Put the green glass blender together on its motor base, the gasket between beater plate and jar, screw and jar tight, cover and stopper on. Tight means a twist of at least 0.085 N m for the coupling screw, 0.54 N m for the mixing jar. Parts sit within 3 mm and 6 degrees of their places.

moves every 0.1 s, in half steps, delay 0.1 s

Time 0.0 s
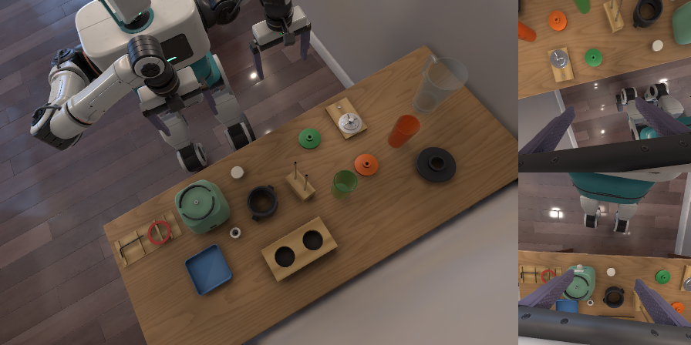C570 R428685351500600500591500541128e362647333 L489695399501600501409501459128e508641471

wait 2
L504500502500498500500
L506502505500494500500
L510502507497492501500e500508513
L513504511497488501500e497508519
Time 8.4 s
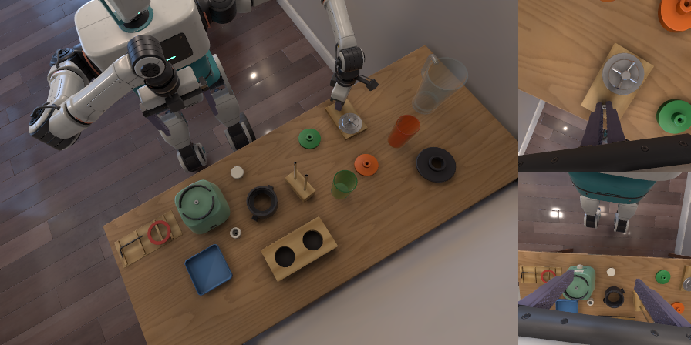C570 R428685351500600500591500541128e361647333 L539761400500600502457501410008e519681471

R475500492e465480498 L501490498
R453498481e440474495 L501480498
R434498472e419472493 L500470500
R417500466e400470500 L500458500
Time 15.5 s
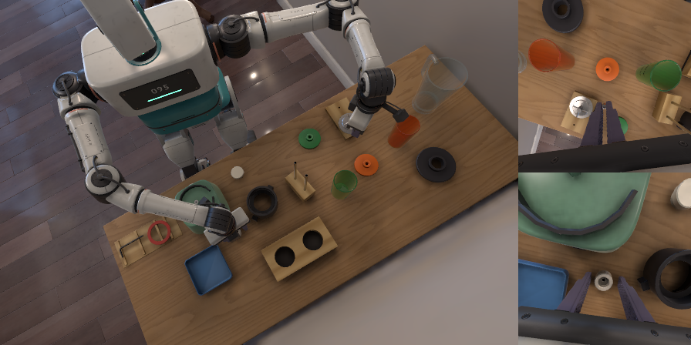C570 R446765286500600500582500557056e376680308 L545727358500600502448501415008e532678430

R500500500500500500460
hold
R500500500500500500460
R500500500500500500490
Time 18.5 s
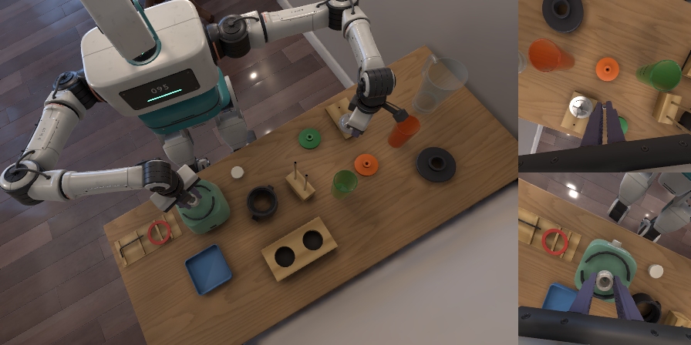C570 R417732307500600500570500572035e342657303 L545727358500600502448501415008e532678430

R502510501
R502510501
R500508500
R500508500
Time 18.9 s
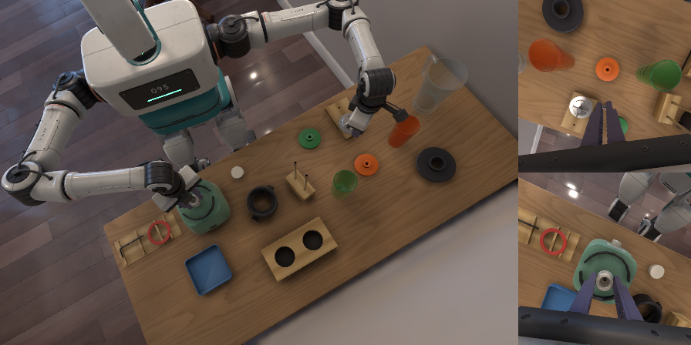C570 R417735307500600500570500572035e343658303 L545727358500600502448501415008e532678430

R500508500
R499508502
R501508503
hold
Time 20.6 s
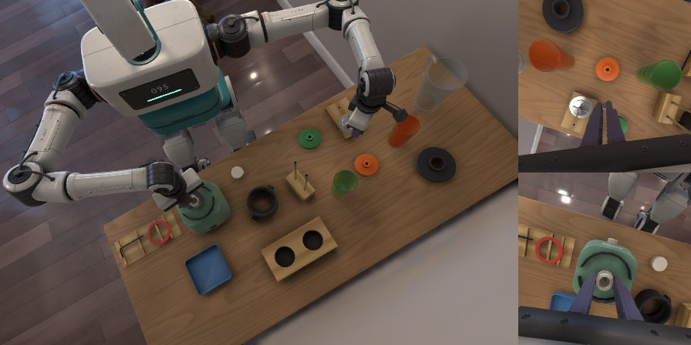C570 R417736307500600500583500555035e343659303 L545727358500600501448501415008e532678430

R500506500500526500500
R500504500500526500500
R502502501500528500500
R502502501500526500500
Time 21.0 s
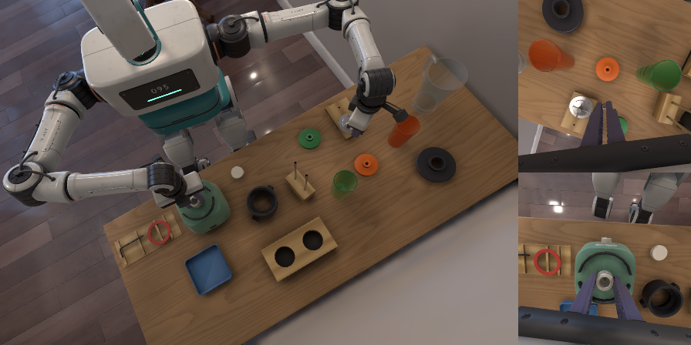C570 R417737307500600500593500537035e343658303 L545727358500600502448501415008e532678430

R500504500500526500500
R500504500500528500500
R500506500500528500500
R500500500500492500500
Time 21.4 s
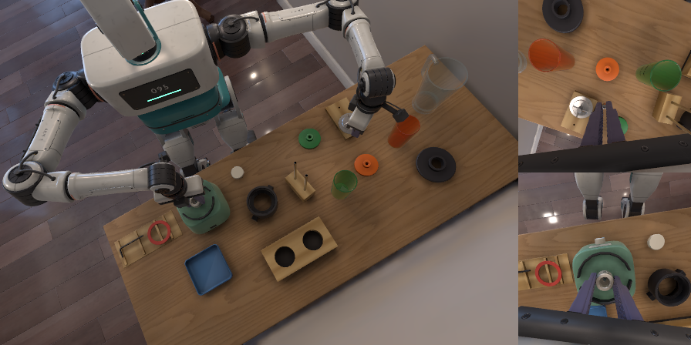C570 R417738307500600500598500518035e343658303 L545727358500600501448501415008e532678430

hold
hold
hold
hold
R500502500500498500500
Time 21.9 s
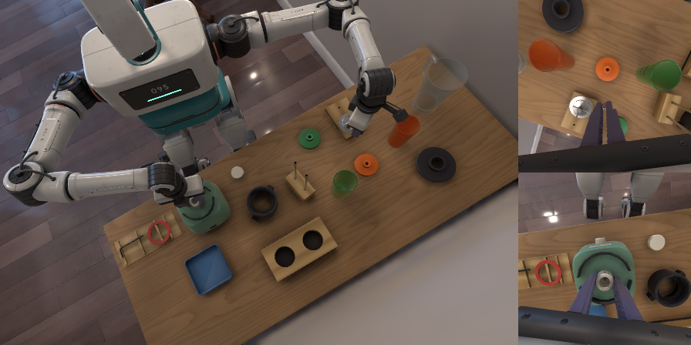C570 R417738307500600500597500523035e343659303 L545727358500600502448501415008e532678430

R500504500500490500500
R500508500500486500500
R500510500
R500510500
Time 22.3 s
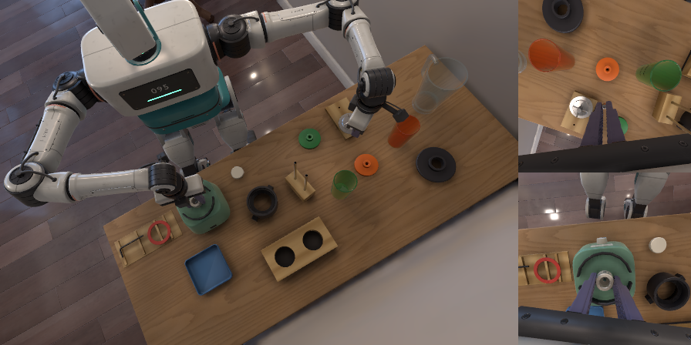C570 R417739307500600500595500530035e343659302 L545727358500600501448501415008e532678430

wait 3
R500504500500500500517
hold
R500506500
hold
hold
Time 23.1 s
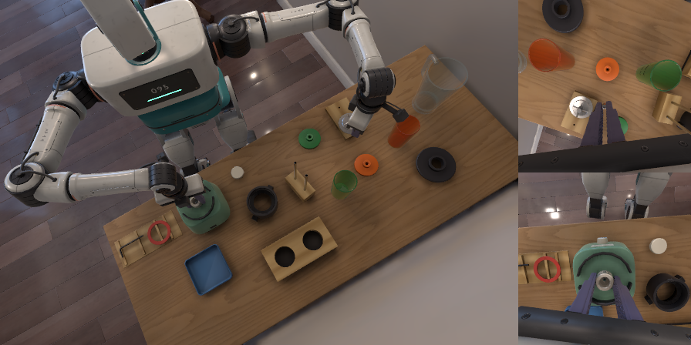C570 R417739307500600500595500530051e343660302 L545727358500600501448501415008e532678430

hold
hold
hold
R500494500 L487496496500502500500
R501486498 L472488489500504500500
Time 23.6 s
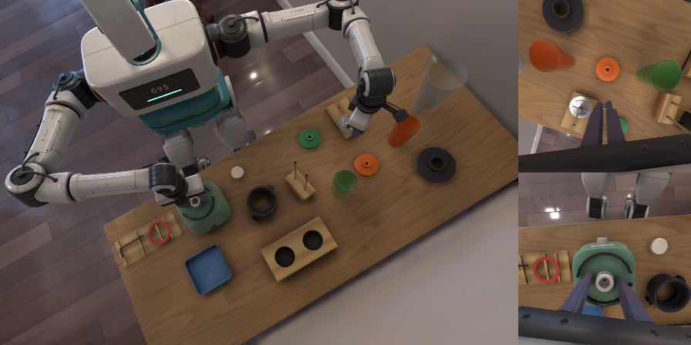C570 R417739307500600500595500530052e343659302 L544727358500600502448501415008e532678430

R501476498 L450480480500506500500
R500468500 L431476473500510500500
R496464494 L416468467500512500500
R489464481 L406464465500512500500
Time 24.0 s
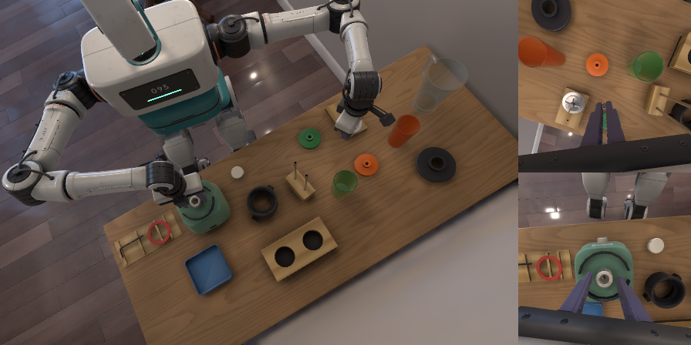C570 R417733307500600500595500530052e342657303 L532722353501600501442502418008e533678423

R478472463 L402462463500514500500
R468482444 L402462463501514503500
R458492423 L403464466501512503500e494480430
R448498407 L404470468501512503500e491460437
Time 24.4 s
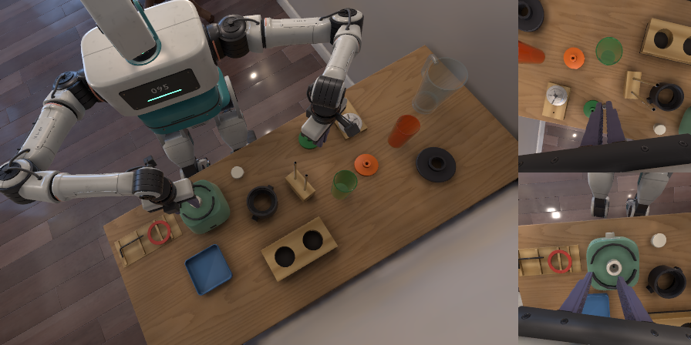C570 R412728297500600500595500530052e336657303 L510714344501600501434501425008e533676407

R446500402 L409476466499514502500e485452439
R447500405500500500500 L412484466499514502500e481454439
R447500409 L410496465499514502500e476456437
R449498413 L405506462499514502500e472468430
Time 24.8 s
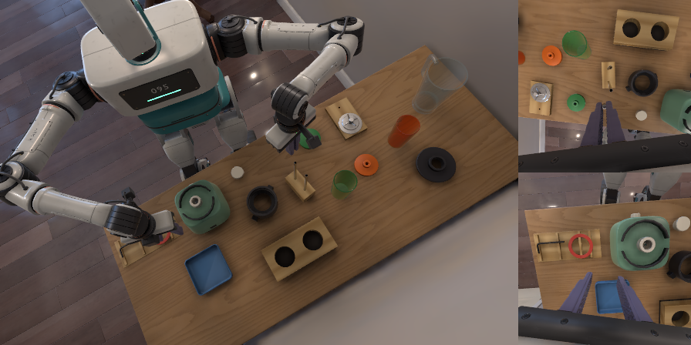C570 R400727276500600501595500530052e330660303 L490709337501600501427502432008e529665393

R453500419 L403514461499512502500e467482423
R460502427 L405518462499512502500e460488422
R473502446 L402520463499514502500
R485500468 L398520463499514502500
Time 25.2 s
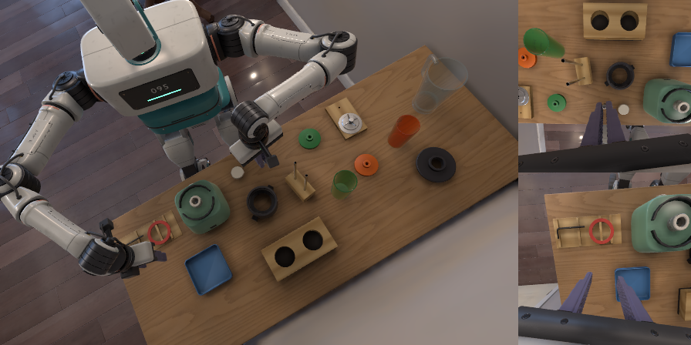C570 R391728259500600501595500530052e330662303 L468712328501600501420502440008e520662375

R492500485 L399520461499514502500
L401520460499514502500
L402522463499514502500
L402524463499514502500e427498440
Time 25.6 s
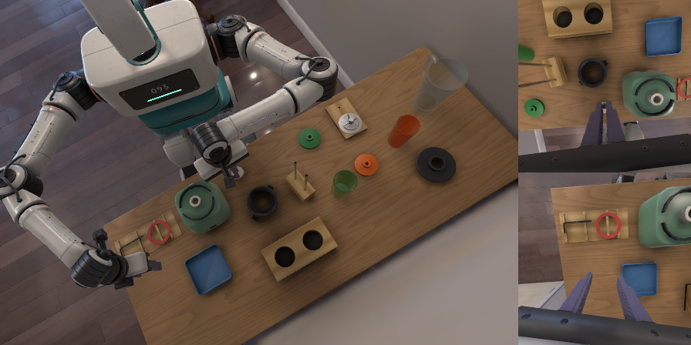C570 R389728256500600500595500530052e330662303 L446717319501600502414502449008e506662358

L401524460499514502500
L402522458497514501500
L417520466497512501500
L435518474497510501500
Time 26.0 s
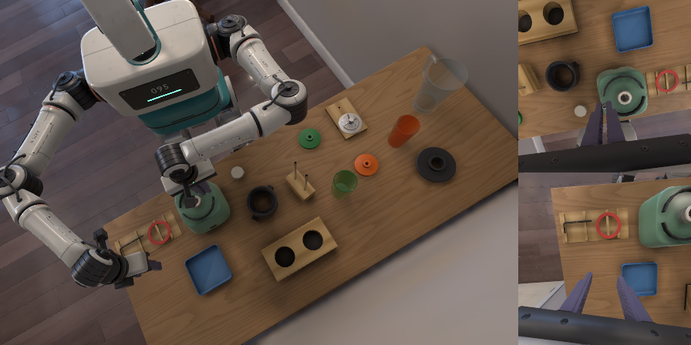C570 R389728256500600500595500530052e330662303 L424722311501600502409502458008e487663346

L461520485
L483520494499502502500
L495518497
L498516499
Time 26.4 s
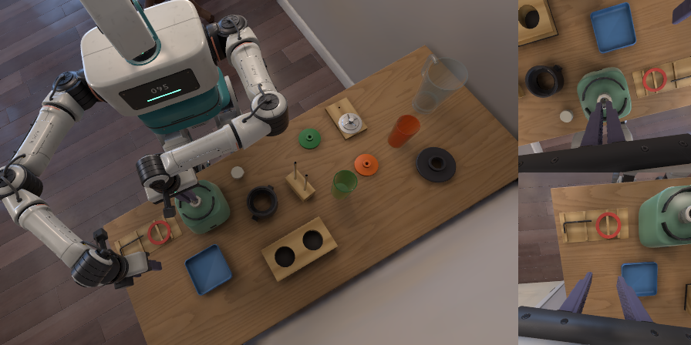C570 R389728256500600500595500530052e330662303 L417726308501600501408501461008e483665344

L500512500
L502508501
hold
hold
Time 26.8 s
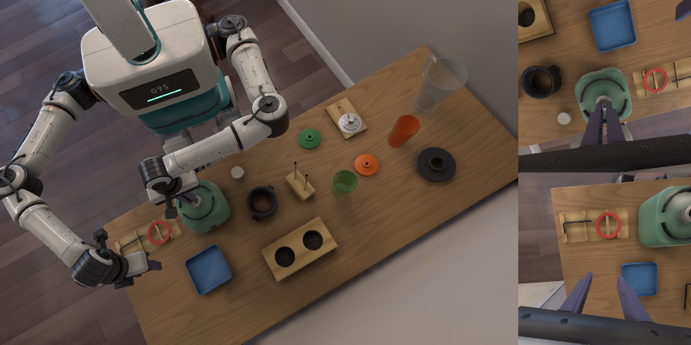C570 R389728256500600500595500530052e330662303 L417729308501600501408501461008e483666343

hold
L500502500
hold
L503506499
L503508499
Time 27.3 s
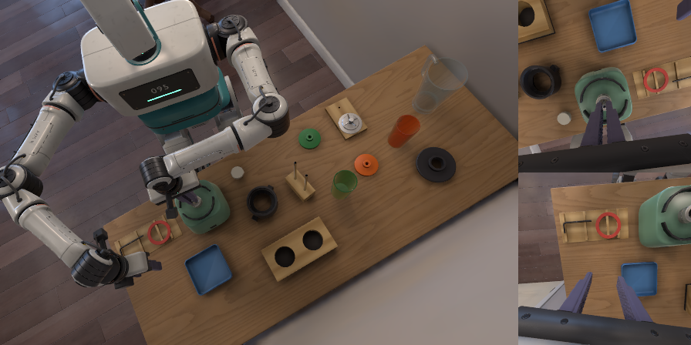C570 R389728256500600500595500530052e330662303 L417730308501600501408501461008e483666343

L502510501
L500510500
L501510498
L501508498
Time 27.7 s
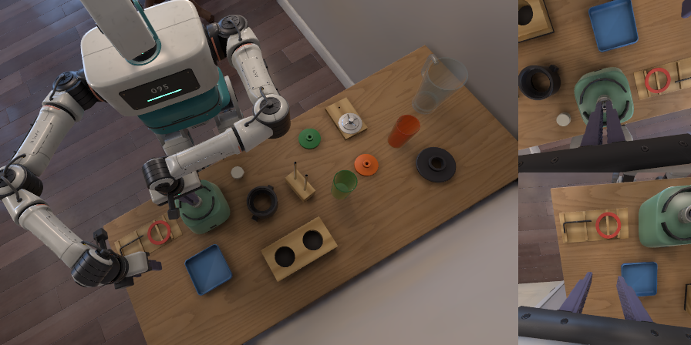C570 R389728256500600500595500530052e330662303 L417732308500600501408501461008e483667343

L500508500
L499510502
L500508500
L500504500
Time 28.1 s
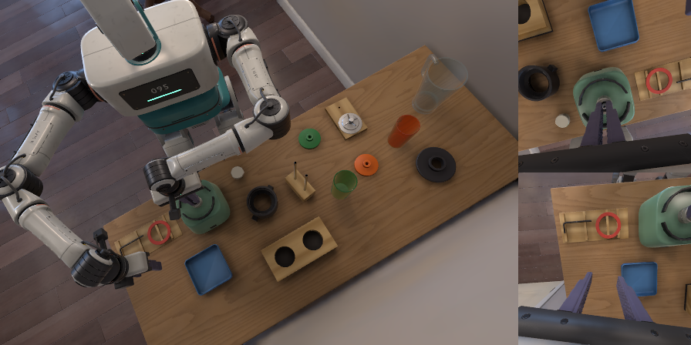C570 R389727256500600500595500530052e330662303 L417733308501600501408501461008e483668343

L500500500
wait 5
L500500500500500500510
hold
L498498499
hold
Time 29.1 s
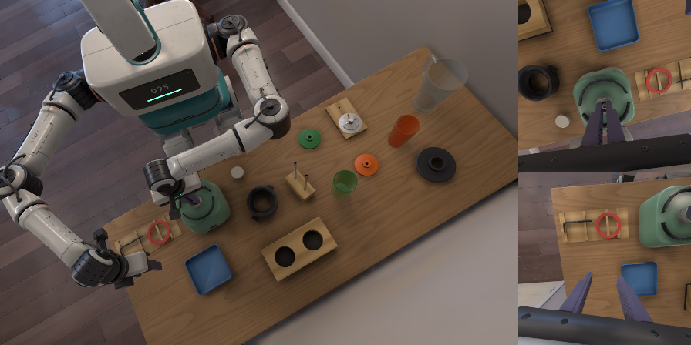C570 R389728256500600500595500530052e330662303 L417733308501600501408501461018e483668343

L500500500
hold
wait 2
R496502503500510500476 L500496500
R495506506500524500500 L502492501
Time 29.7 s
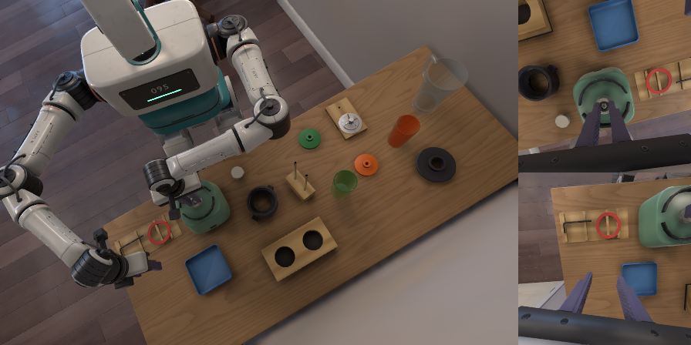C570 R389728256500600500596500529052e330662303 L417733308501600501408501461018e483668343

R491510509500544500500 L503486499
R489512513500562500500 L503480499
R486512515500574500500 L506476501
R482512518500580500500 L517476506
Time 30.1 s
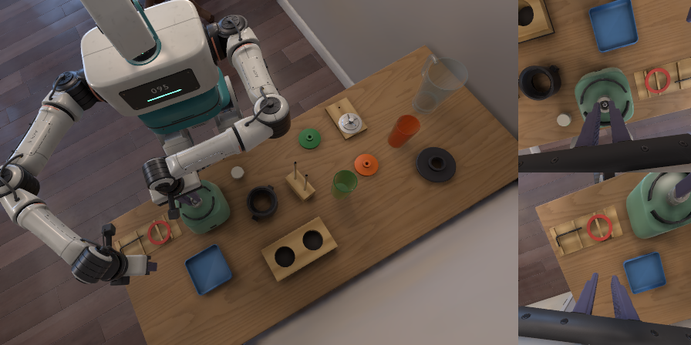C570 R387730258500600500600500490028e326662303 L417729308501600501408501461018e484666344

R482512518500582500500 L537482511
R485512517501584498500e476492508 L558488518
R484512519501584498500 L576494522
R483512521500584500500 L586498525
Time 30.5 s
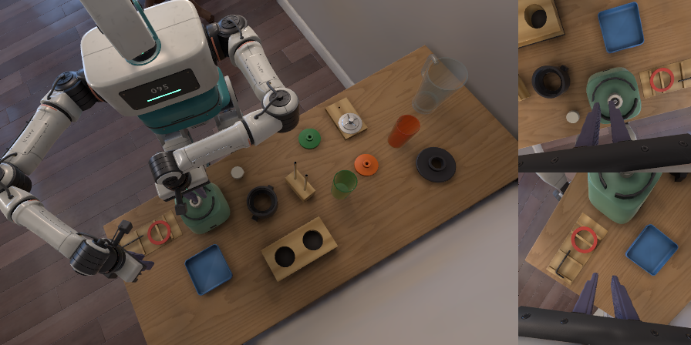C570 R383733262500600500574500433028e320661305 L427726311500600501408501461018e495665349

R482514518502584501500 L585498526
R483514516502584501500 L577496525
R483514516500584500500 L556498518
R483514516500584500500e479494510 L534500512
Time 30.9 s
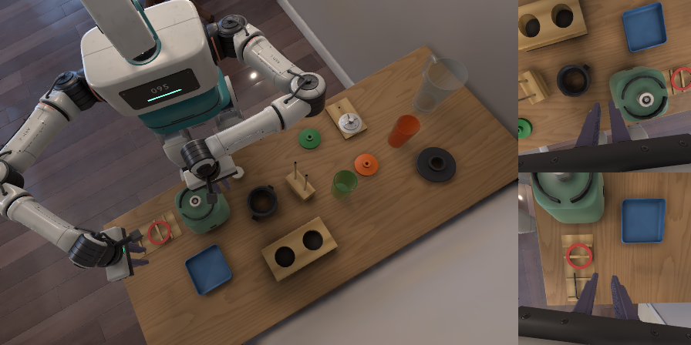C570 R379736266500600500519500402028e315661307 L445725316500600500408500461018e508666359

R482514518500584500500e479490512 L514500507501500498500
R486514520500584500500 L504500502
R484514519500584500500
R484514519500584500500
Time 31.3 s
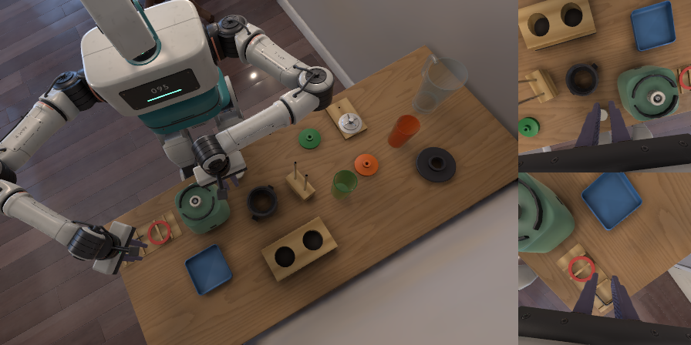C570 R375739271500600500455500411028e311660309 L448725318501600501408501461018e510667360

R484514519500584500500
R484514519500584500500
R484514519500584500500e481494511
R483514521500584500500e480492513
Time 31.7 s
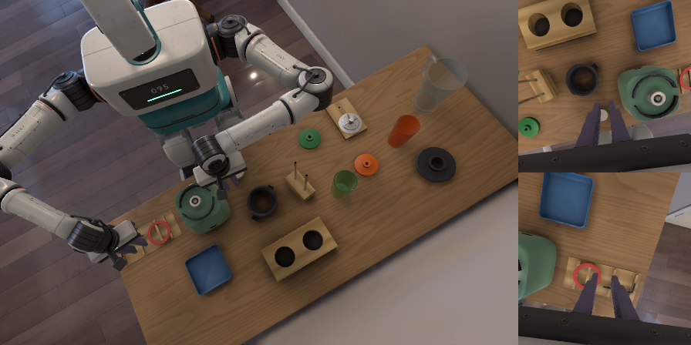C570 R372742275500600500410500456028e307660311 L448725318501600501408501461018e510666360

R480514522500584500500e481500511
R481514520500584500500e481500511
R485512517501584498500e484498510
R485512517501584498500e487500509
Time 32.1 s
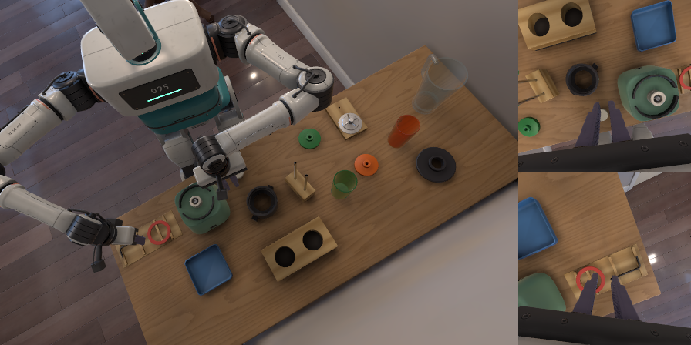C570 R368745279500600500402500519028e302660313 L448725318501600501408501461018e510666360

R485512517502582501500e487500509
R483514516502580501500e487500509
R487514513500570500500
R490516511500556500500
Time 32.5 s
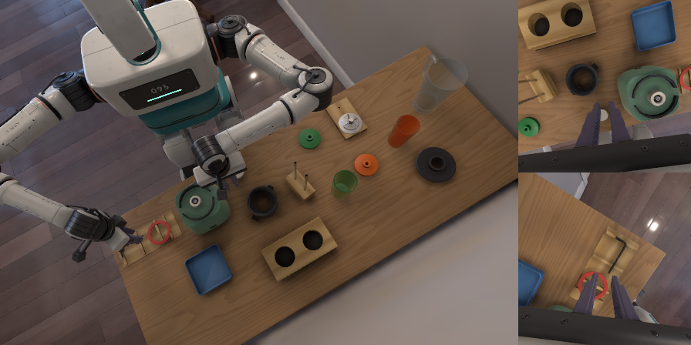C570 R365748283501600500431500573028e299660315 L448725318501600501408501461018e510666360

R495518506500534500500
R496520503500516500500
R497518501
R498514499
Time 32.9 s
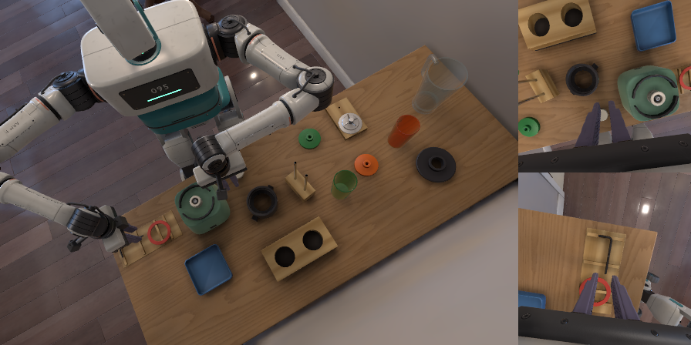C570 R363752284501600500450501586028e298661315 L448725318501600501408501461018e510666360

R498510499
R500506500
R500504500
hold
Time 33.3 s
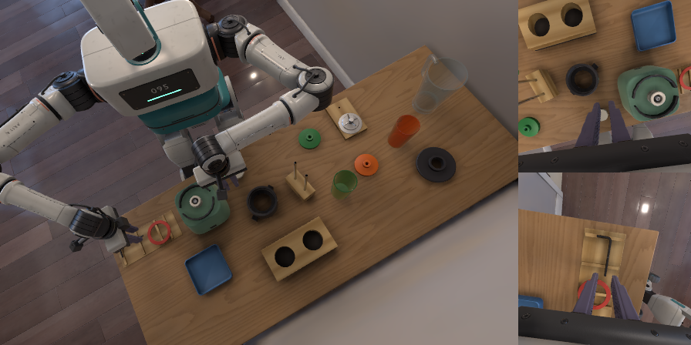C570 R363754284501600500450500586028e299662315 L448725318501600501408501461018e510666360

hold
hold
R500504500
R501510503
R501522503502502501500
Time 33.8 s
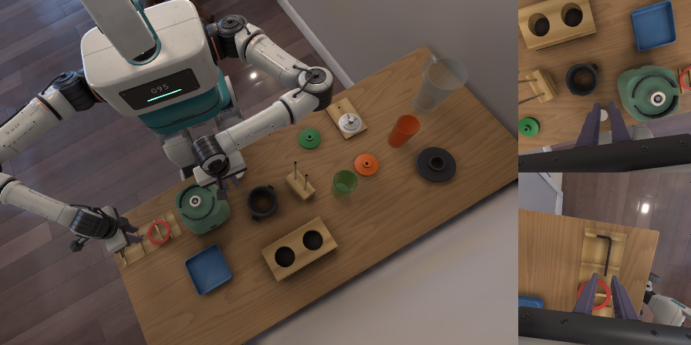C570 R363755284501600500449501586028e299662315 L448725318501600501408501461018e510666360

R501530503e501522494
R502534501e498528495
R500532500
R500522500
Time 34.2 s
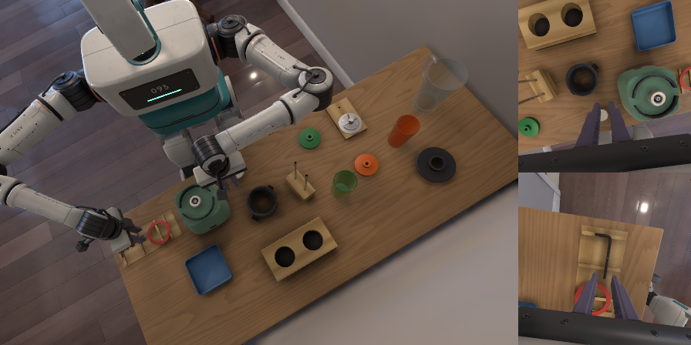C570 R363762284500600501450499587028e300667313 L448725318501600501408501461018e510667360

R500512500
R500504500
hold
hold
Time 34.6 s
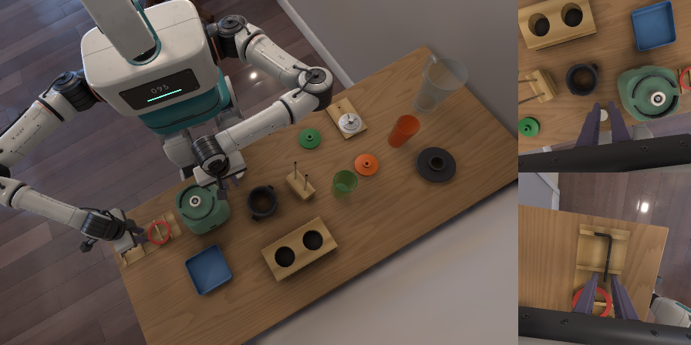C570 R363764284500600501450500587028e300668313 L448725318501600501408501461018e510666360

R500500500499500502472
hold
R500500500500500500500
hold
hold
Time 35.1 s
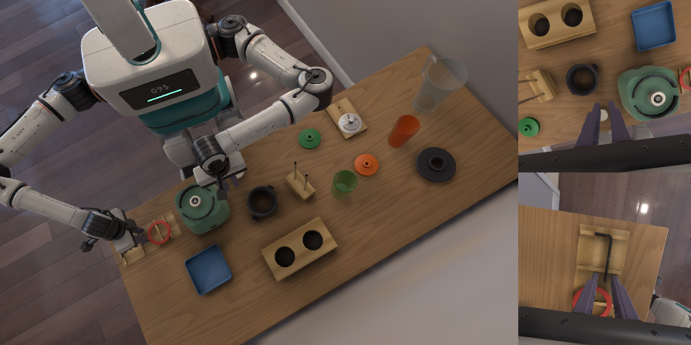C570 R363764284500600500450500587013e300668313 L448725318501600501408501461018e510667360

hold
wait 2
R500496500 L500498500499496502510
R502490501 L503494499498488504500
R502482501 L502488496499474506500
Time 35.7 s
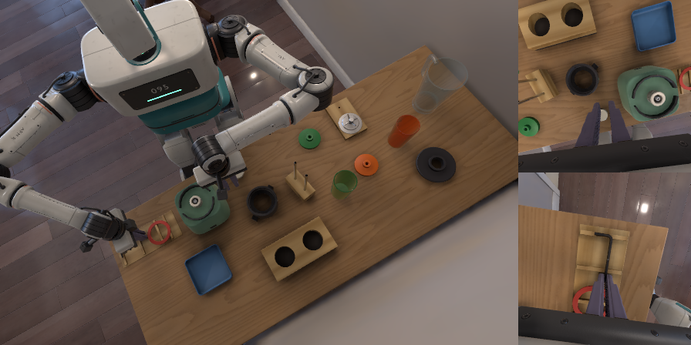C570 R363763284500600500450500587004e300667313 L448725318500600500409500459018e510666361

R499474502 L500480496499454511500
R503466504501494498500 L499474493501438516500e520488523
R512458504500484496500 L497468492501428521500
R526450506502468492500 L498466490503424521500
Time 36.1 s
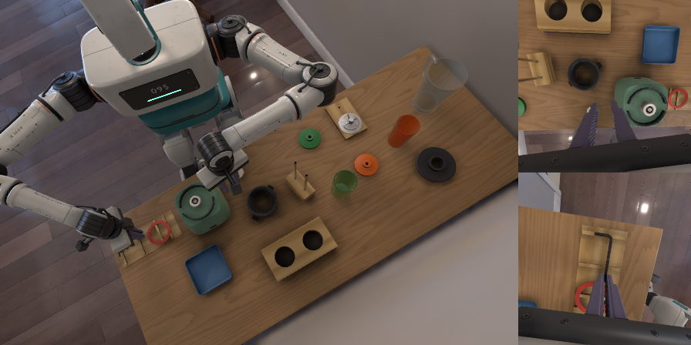C570 R364757285501600500447500585004e298665315 L448720316490600498432492427028e514665365

R542444510502448487500 L498464490506422523500
R556440512500434482500 L499464488510422525500
R564434514498424477500e504486500 L500464491513424524500
R566434515496420476500e508486497 L500464491516426526500
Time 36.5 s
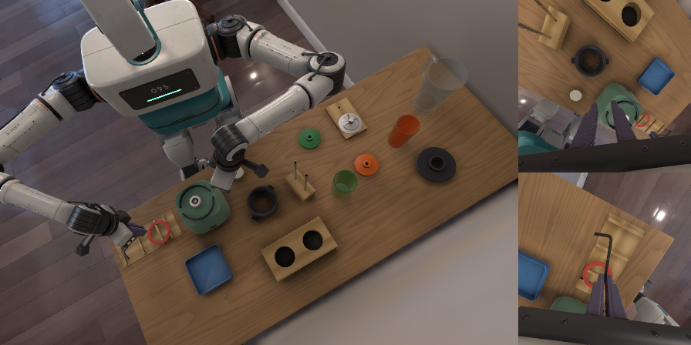C570 R374744287511599503417508555004e299662315 L448712314475597493487490401028e518664371

R566438515493420474500e509494495 L500464491518426527500
R566446515488420474500 L500464491522426529500
R567454518485422472500 L498462490524428528500
R567460518483422471500 L498462490526428528500
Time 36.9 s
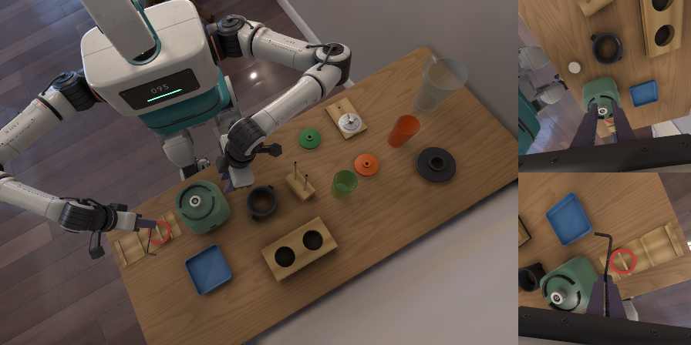C570 R389731291527596508404527496004e302662313 L448704312460591489543508410028e521663376

R564462516479424470500 L498462490528430529500e511490523
R564464516476426468500 L500462491531432531500e511490523
R565462517473426469500 L498462490535434533500e510494521
R568460516469428467500 L501464489538434532500
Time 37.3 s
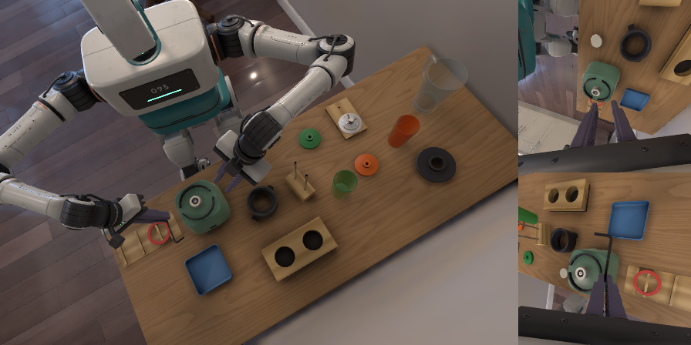C570 R403722295542590513431541440004e305664311 L448695310447583484577539449028e523661381

R566462515468430466500 L503462490540436533500
R565460512464430464500 L502462492538442532500
R565460512461432465500 L499470493535450528500
R563464513461438465500e521514488 L493486492529464523500
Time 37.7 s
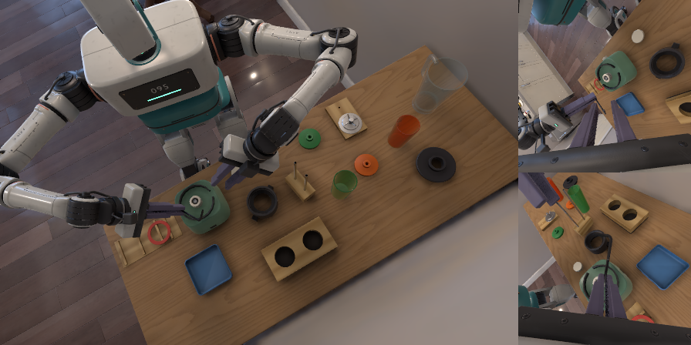C570 R418713298556581518485531406004e310668307 L448687308436574479575566502028e525661384

R557466515461444465500 L486504493518478513500
R547472514467456472500 L474522489508488506500
R530480511478470482500 L461536485
R515488505487484489500 L457544483
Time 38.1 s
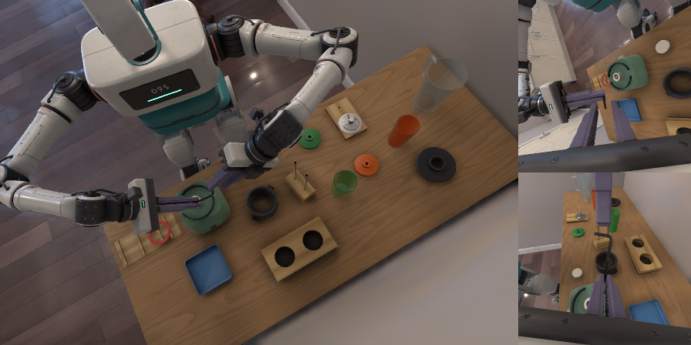C570 R430706301566572521527504404004e314671305 L444689306432570477567571521028e525662382

R504496500496494494500 L458546486500500500500
L465538489
R500500500500500500500 L476524495
L487514498500500500472
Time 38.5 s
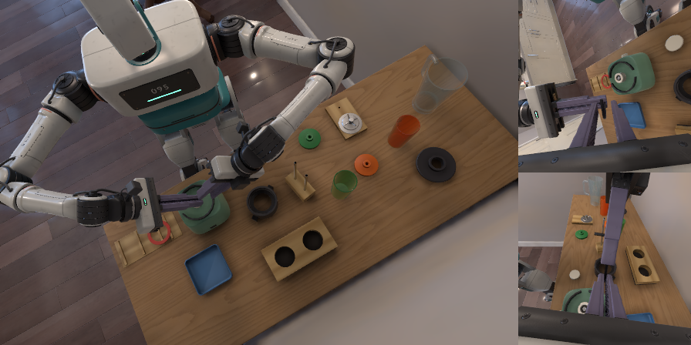C570 R431705302567570522532500405004e314672305 L435698303432570477567571522028e523664378

hold
L498502499
hold
hold
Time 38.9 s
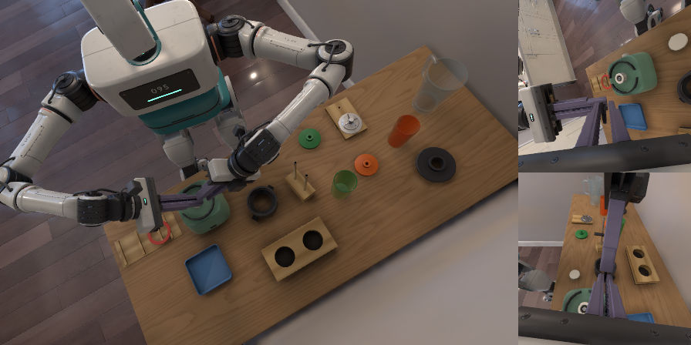C570 R431706302567571522532500405004e314672305 L434700303432570478567571522005e522665377

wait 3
R500498500500500500526
hold
R500498500
L500500500
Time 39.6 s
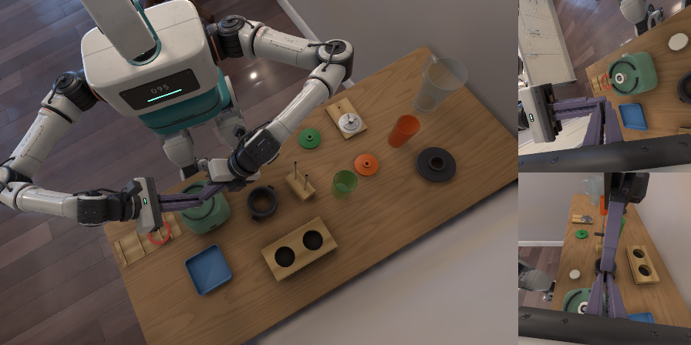C570 R431705302567571522532500405027e314672305 L434700303432570478567571522005e522665377

hold
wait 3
R495494497
R487486496
R475476492
